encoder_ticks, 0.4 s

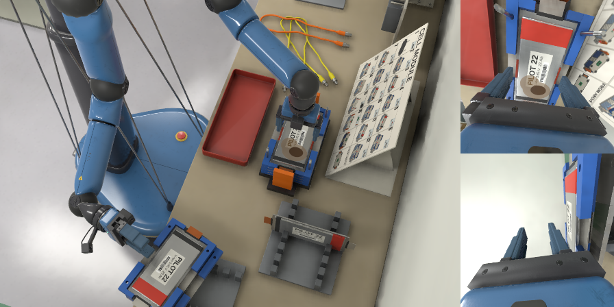R joints 86 -8 77 -73 72 -24, 305 -558 164, 93 -33 14, 14 -3 -99, 45. L joints -31 41 44 0 -85 -59, 572 -85 105, 0 0 -100, 100 -1 0, 94. Torso joints 802. Base. Camera 704 -1035 1677, -16 46 -87, 95 31 -2
3031,1954,2927,1214,2863,1772,45,1691,2513,2544,2048,1084,1377,94,802,0,0,2048

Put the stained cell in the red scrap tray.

2755,1962,2978,1399,2468,1730,45,1692,2515,2532,2049,1097,1374,94,802,0,0,2048
